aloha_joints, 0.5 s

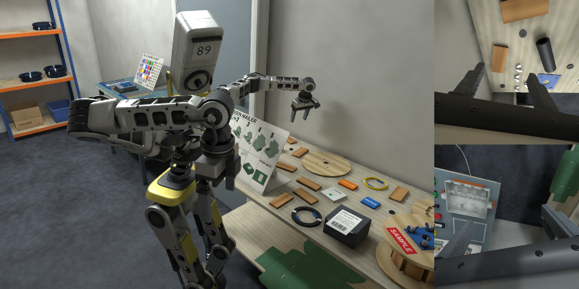R joints 0 125 14 98 127 -97 14, 349 -407 1207, 0 0 -100, 0 100 0, 110. L joints 98 88 -101 65 79 -93 114, 297 686 977, -18 16 -97, -67 -74 0, 70. Torso joints 441. Base. Camera 592 -890 1620, -40 79 -46, 90 44 -2
[1.707, 1.541, -1.771, 1.128, 1.385, -1.616, 1.994, 0.64, 0.000, 2.187, 0.241, 1.707, 2.219, -1.685, 0.252, 1.00, 0.441, 0.000, 0.000, 0.000]

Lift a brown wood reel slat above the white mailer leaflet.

[1.695, 1.542, -1.777, 1.112, 1.389, -1.603, 2.013, 0.64, 0.000, 2.187, 0.240, 1.707, 2.218, -1.685, 0.252, 1.00, 0.441, 0.000, 0.000, 0.000]
